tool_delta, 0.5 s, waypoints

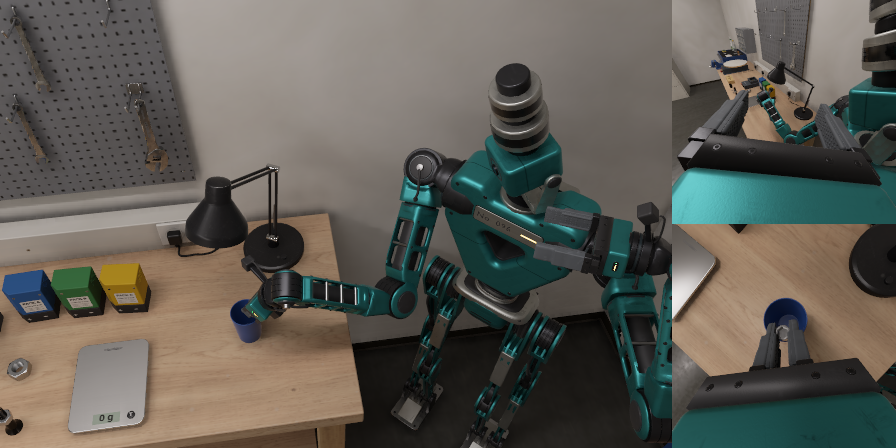R -200 1202 762, -46 83 30, 54 0 84, 16. L 347 775 635, -91 12 40, 41 19 89, 94. Camera 1346, 0 76 65, 100 0 0

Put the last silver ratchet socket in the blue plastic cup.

R499502527500485501484 L500500500
